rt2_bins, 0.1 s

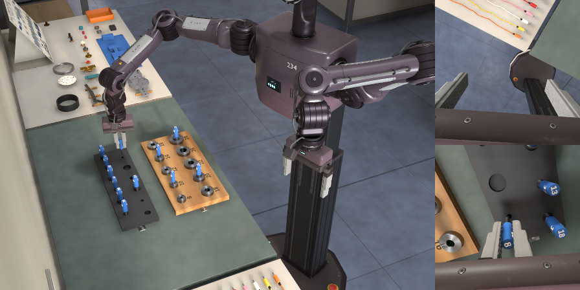R 443 -509 70, 0 0 -100, 82 -57 0, 14. L 429 320 401, 0 0 -100, 0 -100 0, 110. Base. Camera 1320 921 1350, -55 -56 -62, -71 70 -1

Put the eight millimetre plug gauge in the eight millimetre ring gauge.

0 128 144 131 128 128 128 254 128 128 128 128 128 128 0 128 128 128
